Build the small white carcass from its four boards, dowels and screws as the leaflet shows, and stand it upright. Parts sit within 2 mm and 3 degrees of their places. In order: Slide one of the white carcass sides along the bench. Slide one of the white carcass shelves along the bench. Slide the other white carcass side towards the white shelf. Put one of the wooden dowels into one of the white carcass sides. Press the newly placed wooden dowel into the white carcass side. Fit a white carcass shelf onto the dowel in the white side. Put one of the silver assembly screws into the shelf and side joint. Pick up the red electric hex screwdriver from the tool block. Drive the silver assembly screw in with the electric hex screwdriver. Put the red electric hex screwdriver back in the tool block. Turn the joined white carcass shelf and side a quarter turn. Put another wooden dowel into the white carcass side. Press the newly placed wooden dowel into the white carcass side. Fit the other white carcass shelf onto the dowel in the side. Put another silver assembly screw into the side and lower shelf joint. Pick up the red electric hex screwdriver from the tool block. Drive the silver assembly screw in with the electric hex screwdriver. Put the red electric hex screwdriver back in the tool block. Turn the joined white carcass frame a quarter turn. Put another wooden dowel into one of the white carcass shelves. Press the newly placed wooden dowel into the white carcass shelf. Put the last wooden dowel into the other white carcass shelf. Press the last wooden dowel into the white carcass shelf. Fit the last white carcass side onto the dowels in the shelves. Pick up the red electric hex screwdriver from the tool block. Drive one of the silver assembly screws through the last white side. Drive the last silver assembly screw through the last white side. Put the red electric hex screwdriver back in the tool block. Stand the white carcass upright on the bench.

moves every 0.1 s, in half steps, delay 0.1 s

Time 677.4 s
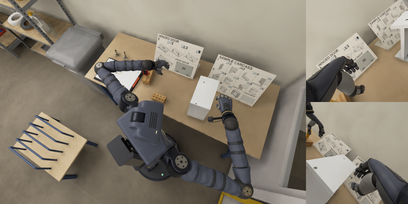C566 R574742350500588548512453587021t515529624i521565625m504565625r487566622l472568609e579729228 L491760429520598500430514430049t515486625i521421625m504421625r488420622l472419609e383711410

R527502444516534503500 L565534436479514475500
R529504441516532503500 L559536435479514475500
R533504435513532505500 L556536432477512474500
R535504432513534505500 L552536432477512474500
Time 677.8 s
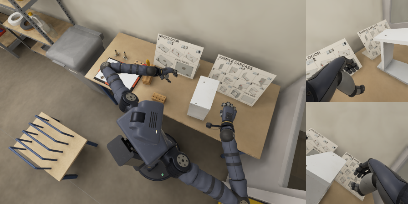C566 R580742338511582556534444575021t515529624i521565625m504565625r487566622l472568609e572729213 L506767414538591482426518436049t515485625i521421625m504421625r488420622l472419609e390718415

R536504430515534505500 L548534433477510474500
R536502430515532505500 L545534434475508474500e533548509
R531498435513530507500 L541532435475508474500e532556503
R524496446511526506500 L537532434475506474500e526572493
